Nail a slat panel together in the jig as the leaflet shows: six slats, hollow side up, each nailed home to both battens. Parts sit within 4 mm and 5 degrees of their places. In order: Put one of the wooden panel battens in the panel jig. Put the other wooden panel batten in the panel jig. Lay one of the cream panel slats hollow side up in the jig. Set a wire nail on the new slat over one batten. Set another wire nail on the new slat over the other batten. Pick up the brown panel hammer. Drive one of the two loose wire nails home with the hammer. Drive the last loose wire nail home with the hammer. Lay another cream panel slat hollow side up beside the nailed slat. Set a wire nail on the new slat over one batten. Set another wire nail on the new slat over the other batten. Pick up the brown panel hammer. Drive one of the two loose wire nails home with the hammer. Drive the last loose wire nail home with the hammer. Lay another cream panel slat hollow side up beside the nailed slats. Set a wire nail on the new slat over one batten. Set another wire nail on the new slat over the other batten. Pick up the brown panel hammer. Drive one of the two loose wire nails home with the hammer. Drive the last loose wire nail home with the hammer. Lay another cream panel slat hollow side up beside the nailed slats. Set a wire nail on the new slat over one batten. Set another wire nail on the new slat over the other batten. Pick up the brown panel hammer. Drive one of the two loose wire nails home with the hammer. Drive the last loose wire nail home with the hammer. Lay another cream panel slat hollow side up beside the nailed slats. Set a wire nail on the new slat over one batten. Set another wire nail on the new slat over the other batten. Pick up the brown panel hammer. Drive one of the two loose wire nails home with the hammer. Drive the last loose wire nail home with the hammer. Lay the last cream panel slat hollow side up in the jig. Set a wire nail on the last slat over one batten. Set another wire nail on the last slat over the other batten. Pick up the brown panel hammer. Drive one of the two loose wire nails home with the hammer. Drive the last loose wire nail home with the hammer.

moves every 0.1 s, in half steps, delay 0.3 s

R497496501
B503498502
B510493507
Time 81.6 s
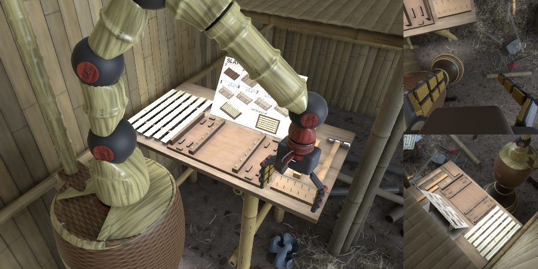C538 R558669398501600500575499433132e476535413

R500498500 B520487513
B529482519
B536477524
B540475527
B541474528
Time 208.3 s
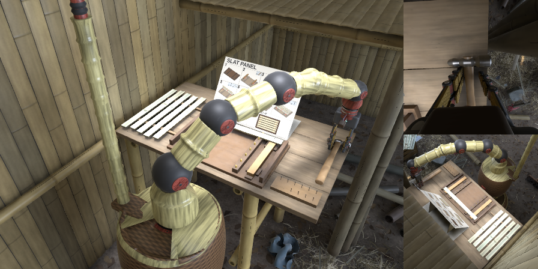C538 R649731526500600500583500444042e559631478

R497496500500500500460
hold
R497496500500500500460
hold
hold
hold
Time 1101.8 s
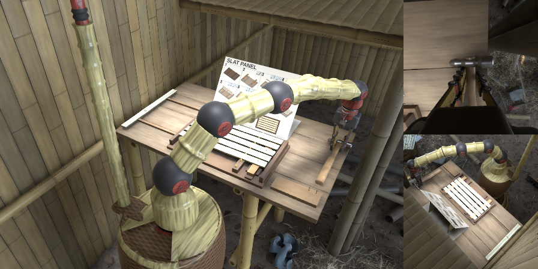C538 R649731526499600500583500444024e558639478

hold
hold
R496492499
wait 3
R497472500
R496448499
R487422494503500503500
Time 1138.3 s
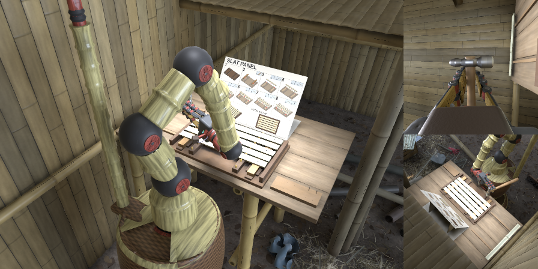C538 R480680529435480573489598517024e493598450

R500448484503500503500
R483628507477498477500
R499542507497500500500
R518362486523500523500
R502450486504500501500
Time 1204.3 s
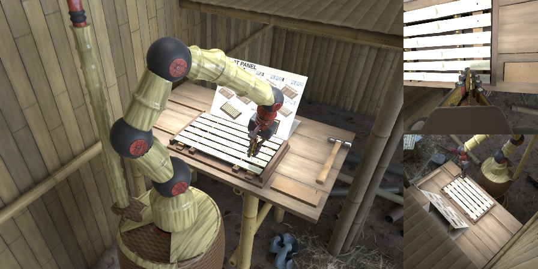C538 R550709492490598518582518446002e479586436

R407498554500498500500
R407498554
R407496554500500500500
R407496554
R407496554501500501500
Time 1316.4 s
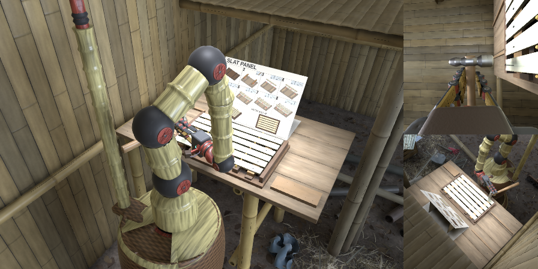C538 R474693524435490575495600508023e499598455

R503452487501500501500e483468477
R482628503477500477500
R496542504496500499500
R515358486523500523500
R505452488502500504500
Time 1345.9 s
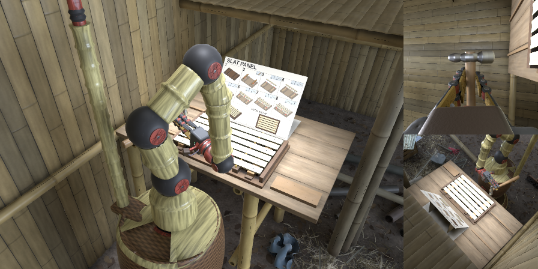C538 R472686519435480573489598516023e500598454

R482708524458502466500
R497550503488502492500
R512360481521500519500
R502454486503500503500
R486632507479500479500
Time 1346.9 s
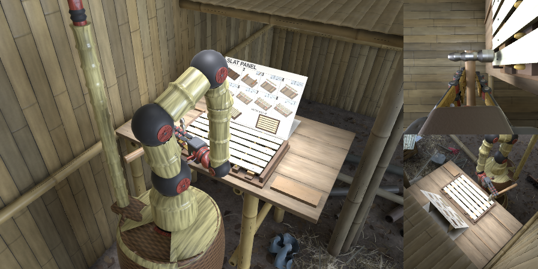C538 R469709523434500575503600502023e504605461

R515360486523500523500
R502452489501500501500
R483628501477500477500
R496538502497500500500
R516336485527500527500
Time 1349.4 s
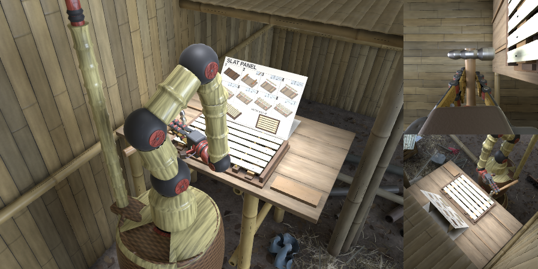C538 R467703521434501575504600503022e498598454

R483628501479500479500
R497538503497500500500
R513360488521500521500
R504452490501500501500e486464480
R483628501480500477500
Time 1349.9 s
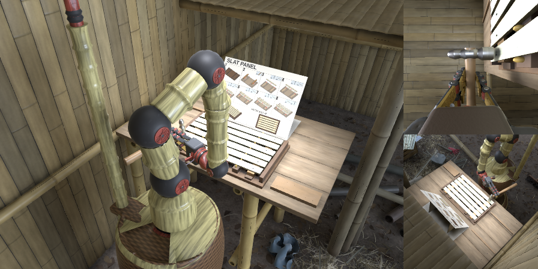C538 R466712522433503575505600501024e503605460

R497538503499500499500
R513358488523498523500
R504450490502498504500
R485626502479500479500
R496536502499500499500
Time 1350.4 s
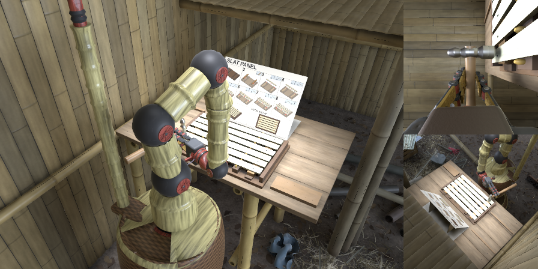C538 R468704522434497575501600504022e504605461

R513358485522500520500
R505450488500500503500
R485628502479500479500
R497538503497500500500
R513360488521500521500
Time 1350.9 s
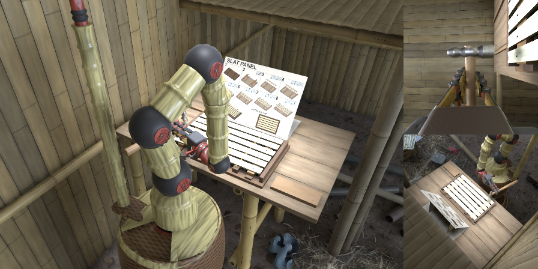C538 R468695520434493575498600507022e500599456

R502450489502498504500
R483626501480498477500
R497536503499500499500
R515358486522500520500
R505452488500500503500
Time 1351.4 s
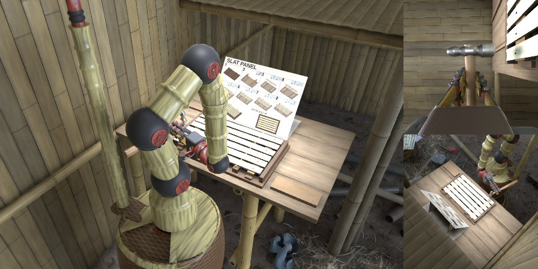C538 R467699520434497575501600504022e499598455

R486628501476500479500
R497538503497500500500
R516336485527500524500
R513318474527498524500
R499412477
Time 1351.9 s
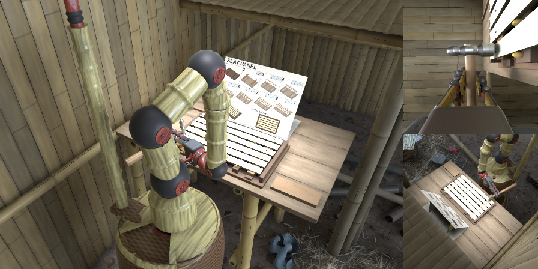C538 R465713521433503574505600500024e503605461

hold
hold
hold
hold
hold
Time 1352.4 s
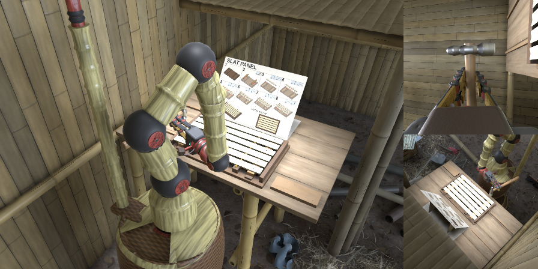C538 R468687518434484573492599514022e496596452

hold
hold
hold
hold
R523494499499500499500
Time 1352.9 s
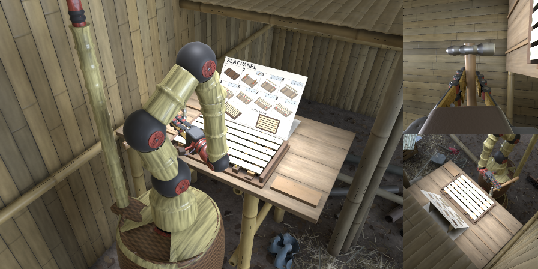C538 R468687518434485573492599514022e496596452

R548494500497500497500
R580494504496500496500
R600494505493500493500
R611494507491500492500
R614492507491500492500
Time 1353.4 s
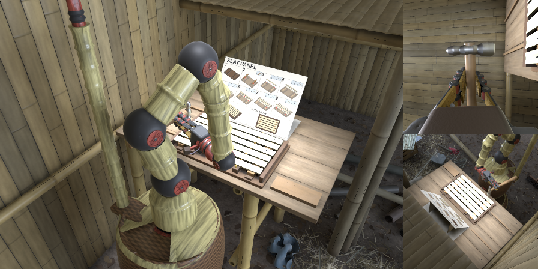C538 R472686518434486574493599512022e497595451

R614492507491502492500
R612494506491502492500
R614494504491502492500
R614494504491502492500
R615496503491502492500
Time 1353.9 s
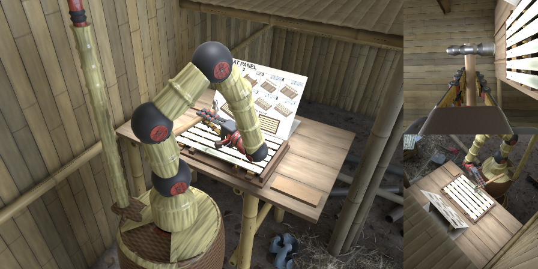C538 R500686520433497574499600503022e506594449

R613498499490500491500
R613502493486500485500
R613504490482500478500
R611504486479500476500
R611506483477500477500
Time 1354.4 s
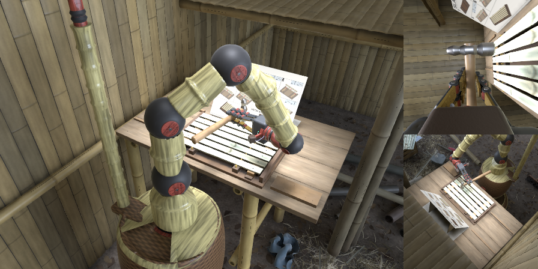C538 R534686521433510573506599492022e518597449

R611508480477500477500
R611510480477500475500
R611510480477498475500
R609508479477498475500
R612508479477500475500
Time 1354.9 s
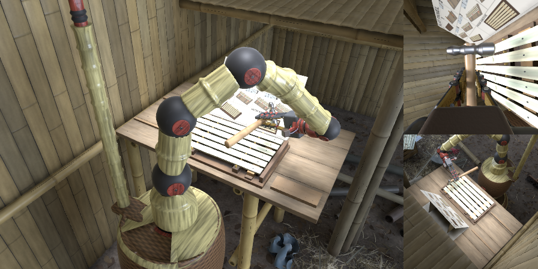C538 R564689517436537567525593473022e527598448

R612508479477500475500
R611510480476500476500
R611512483477498475500
R607518490477498475500
R600524498477498472500
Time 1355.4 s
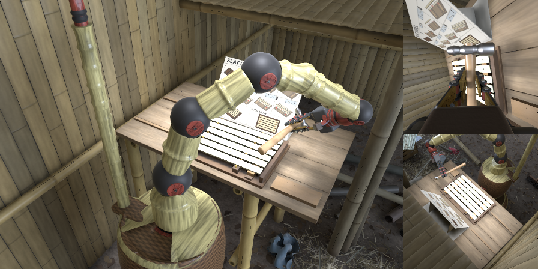C538 R590693512444561557542579456022e538602449

R583526506478494470500
R567524511477490469500
R558526516477488469500
R558530519478488467500
R558532522478488467500
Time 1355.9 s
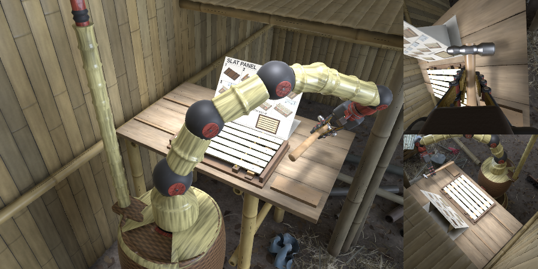C538 R619700510460584538561555443022e549611455

R555532525478490467500
R554534526478488467500
R553536525478488467500
R548542524480490472500
R539550519484492475500
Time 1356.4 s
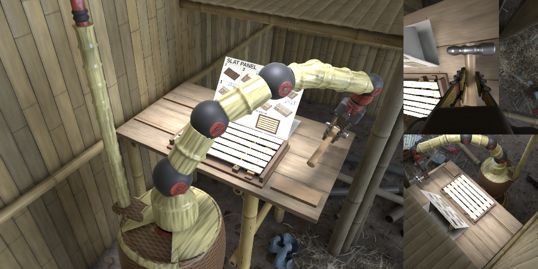C538 R634710516481597515578524442022e552617465

R523558513490494484500
R509560505
R500546500
R497526497
R497506500
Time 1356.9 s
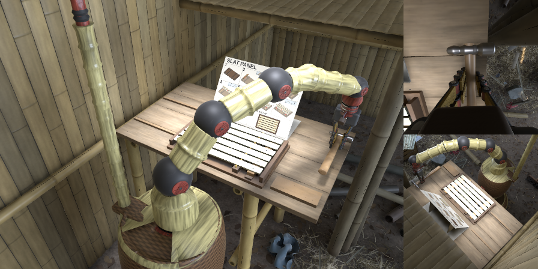C538 R645725521499600500584501446022e554625474

hold
hold
R497498500500500500520
hold
hold
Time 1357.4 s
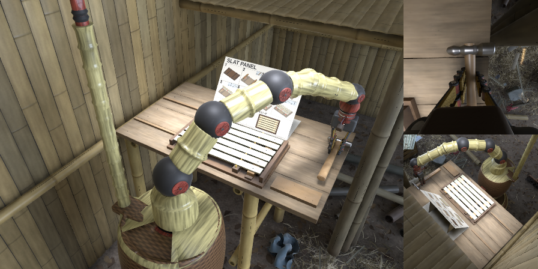C538 R645731520500600500584500446022e555628475

hold
hold
hold
hold
hold
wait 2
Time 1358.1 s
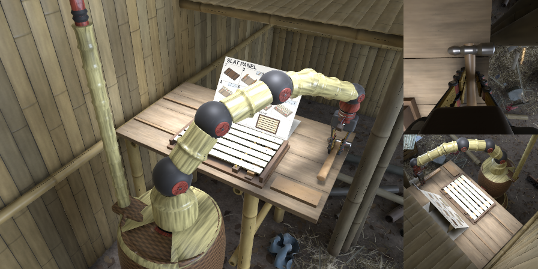C538 R645731521500600500584500446026e555628475

hold
hold
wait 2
R496484499
R497464497
R494434495
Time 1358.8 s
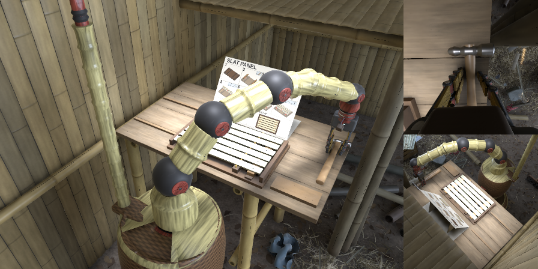C538 R645731521500600500584500446041e555628475

R489414488500500500508
R483406477
R475412465
R469420457
R467428455
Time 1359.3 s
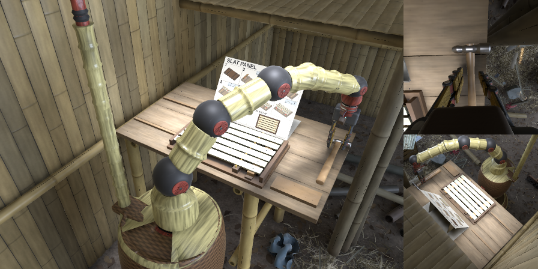C538 R644720520500600500584500446042e553622473

R474446463
R483464474
R489482488
hold
R497496500
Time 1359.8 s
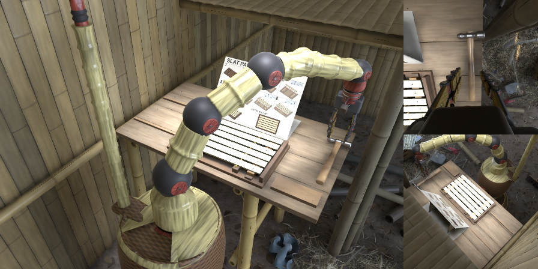C538 R637701509501600501584500446050e544609466

hold
hold
hold
R494496500
R493496502
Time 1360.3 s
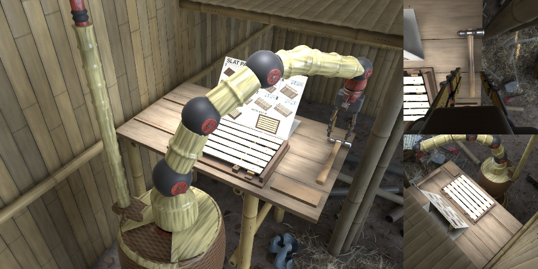C538 R637699508500600500584500446050e543607465

hold
hold
hold
hold
hold
hold
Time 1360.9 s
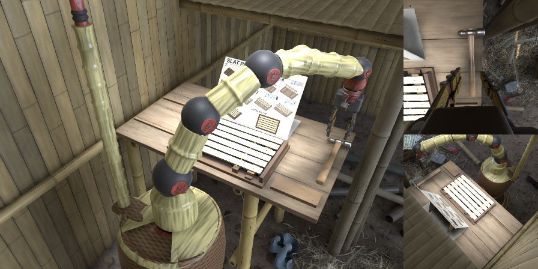C538 R636699508500600500584500446050e542607465

hold
hold
hold
hold
hold
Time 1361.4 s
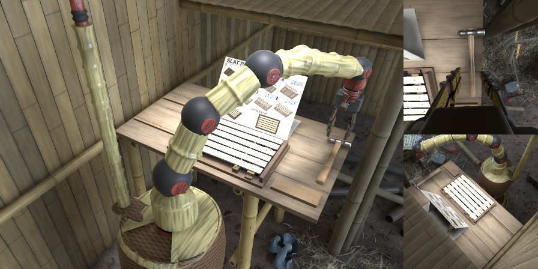C538 R636699508500600500584500446050e542607465

done
